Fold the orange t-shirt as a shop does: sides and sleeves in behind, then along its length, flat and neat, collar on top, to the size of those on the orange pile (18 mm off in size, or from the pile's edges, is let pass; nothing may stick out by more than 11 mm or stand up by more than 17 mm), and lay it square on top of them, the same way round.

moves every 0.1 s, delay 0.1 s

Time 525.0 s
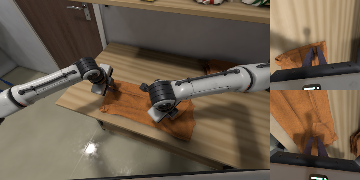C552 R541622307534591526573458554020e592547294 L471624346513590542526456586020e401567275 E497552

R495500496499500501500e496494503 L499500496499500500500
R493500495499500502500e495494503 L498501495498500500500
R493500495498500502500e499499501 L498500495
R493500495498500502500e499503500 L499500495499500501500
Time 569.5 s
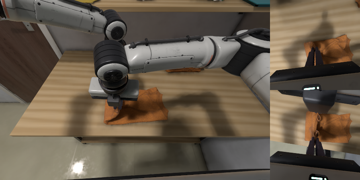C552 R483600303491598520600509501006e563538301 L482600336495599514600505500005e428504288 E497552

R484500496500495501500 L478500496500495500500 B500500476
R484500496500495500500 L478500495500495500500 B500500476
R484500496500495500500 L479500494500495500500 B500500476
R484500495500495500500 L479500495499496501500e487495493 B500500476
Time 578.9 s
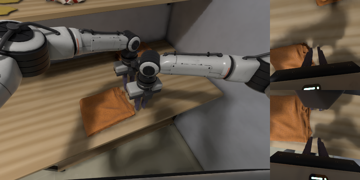C552 R507621315492600502594507534022e585549296 L492621345493600499592506539021e445532295 E497552

R506493501500507499528 L505493503501503500529
R505493500500510499500 L504492504501504500500
R505492498500513500500 L503492503501505500500
R505491497500513500500 L502491502501505500500
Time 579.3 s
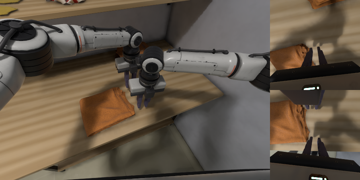C552 R510618315493600503598506520031e587547296 L494618347494600500594506534021e447531295 E497552

R506490497500512500500e506493499 L503491501501505500500
R505490496500512500500 L502490502501505500500
R504490495500511500500 L502490502501505500500
R504490494500510500500 L501490501501504501500e500490498
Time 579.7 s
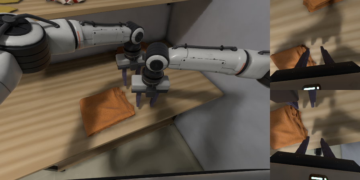C552 R512614314494600505600506502050e590545296 L495614348494600503596505526050e447529295 E497552

R504491495500510500500 L500491500501504501500
R502495497 L501494500
hold
R500500500
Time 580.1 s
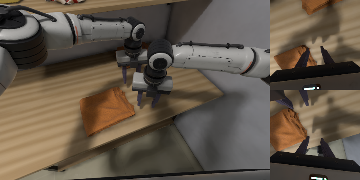C552 R513611312494600506599506491050e591544295 L496611348493600504597506522050e447526295 E497552

hold
R499500500500501500504 L499500499500500500513
R495500500499502500500 L495500498
R490500500499503500500 L490500498499500500500
R486500500499503501500 L487501497
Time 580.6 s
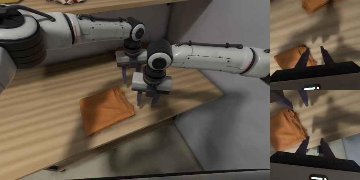C552 R512611312495600505599506489050e590544295 L495611347493600504597506522050e446525295 E497552

R485501499499504501500 L485501496498499500500
R484501499499505501500 L485501495498499501500
R484502500499506501500 L485501495498499501500
R485503499499506501500 L485502495498499501500
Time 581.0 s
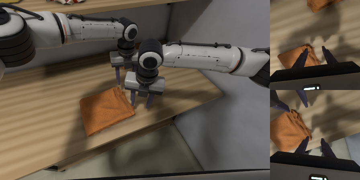C552 R506611312494600504598507483054e585545297 L489611346493600502597507523063e441525295 E497552

R486503499498506502500 L486503495498499500500
R488503499499505502500 L489504495498499500500e492497499
R490504500499504501500 L492504496498499501500
R492506500500502501500 L493506497
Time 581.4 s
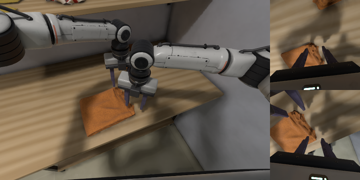C552 R500612311492600502596508474054e580546298 L483612343492600499597508524063e436524295 E497552

R493508500 L494509497499500501500
R495509499500500501500 L496509498
R497508499500500501500 L497507499500500501500
hold
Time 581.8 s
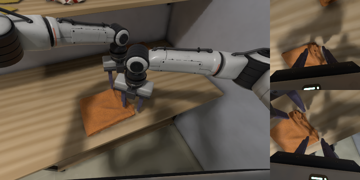C552 R497615311491600502596509472054e577548299 L481616342491600497597509524063e435525295 E497552

R499501500 L500502500
hold
hold
R500502500 L500501500
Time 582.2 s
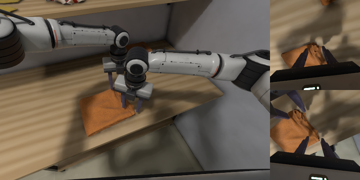C552 R496617311491600502596510472054e577549298 L480617342490599497596510524063e435526295 E497552

R500504500 L500503499
R500505500 L500505499
R500506500e501499500 L500506500
R500507500500499501500 L500507500
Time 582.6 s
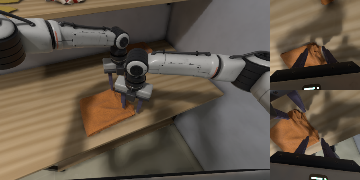C552 R496618311490600502596510472054e577550298 L480618342490599497596510524063e435527295 E497552

R500508501 L500508499
R500509501 L500508499
R500509500 L500508499
R500508500 L500508500
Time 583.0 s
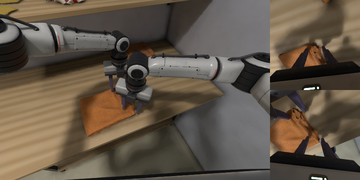C552 R496621311490599502596511473054e578551298 L480621342490599497596510524063e435529295 E497552

R500508500 L500508500
R500507500 L500507500
R499506500 L500506500
R499505500501500500500 L500505499
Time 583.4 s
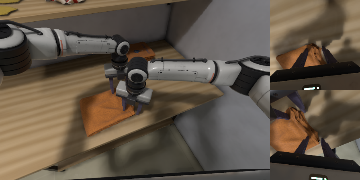C552 R496625311490599502596511473054e577553298 L480625342490599497596510524063e436531295 E497552

R500504500 L500504499
R500502500 L500503500
hold
R500501500
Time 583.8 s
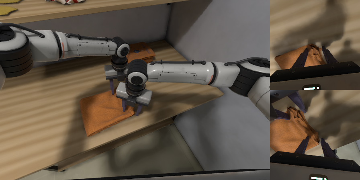C552 R496627311490599503596511473054e577553298 L480626342490599497596510524063e436532295 E497552

hold
hold
R499501501499500500494 L499500499500499501490
R497501501499500500488 L498501499500499501490
R496500501500500500500 L497501499500500500490
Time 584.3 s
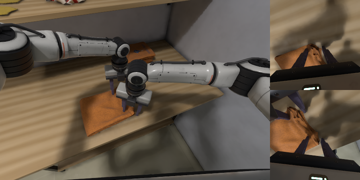C552 R496627311489599503596511473054e577554298 L480626341489599497596511525063e436532295 E497552

R497500501501500500482 L496501499500500500500
R498501501 L496500499500500501490
R498501501500500501493 L495500499500499502490
R497501501500500502500 L496501499500500502490
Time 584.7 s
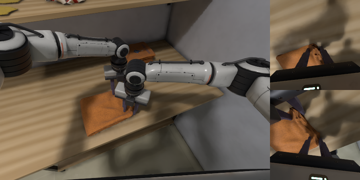C552 R495627312489599503596511473036e576554298 L478626341488599497596512525044e435532295 E497552

R497501501500500502494 L496501499499500502490
R497501501501500502500 L496501499499500502492
R497501501501500502494 L495501499499500502490e503497500
R497501501501500503500 L496501499499500503493
